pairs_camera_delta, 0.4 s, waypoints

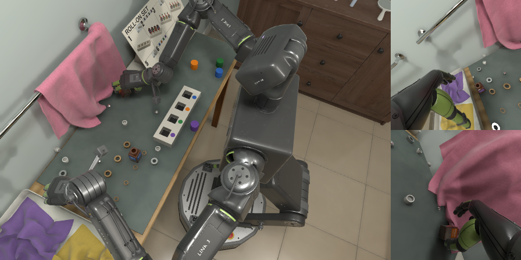R -291 -171 1173, -36 16 92, -93 -1 -36, 65, tips 15 7 124, 24 87 126, 7 87 125, -10 40 66, -21 39 60. L -348 186 798, -6 49 87, 97 24 -7, 96, tips 15 12 123, 21 -106 124, 4 -106 125, -13 -107 122, -28 -104 102. Base. Camera 1836, 6 -49 -87

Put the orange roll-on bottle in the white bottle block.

R: position x=+0 y=-21 z=+19 rotation rx=+4.6 ry=-13.2 rz=-20.3 grip=-1 thumb thumb_x=+0 thumb_y=+0 thumb_z=+0 index index_x=+0 index_y=+0 index_z=+0 middle middle_x=+0 middle_y=+0 middle_z=+0 ring ring_x=+0 ring_y=+0 ring_z=+0 little little_x=+0 little_y=+0 little_z=+0 | L: position x=+0 y=-1 z=+0 rotation rx=+0.0 ry=-0.1 rz=+0.1
